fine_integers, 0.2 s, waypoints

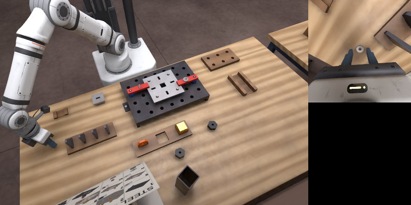R 462 -406 806, 0 0 -100, 70 72 0, 42. Base. Camera 909 -76 1522, -53 17 -83, 38 92 -5
46198,-40621,80586,-11849,-29072,-21,4171,0,0,0

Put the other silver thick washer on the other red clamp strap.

46159,-40430,79664,-11848,-29071,-23,4171,0,0,0
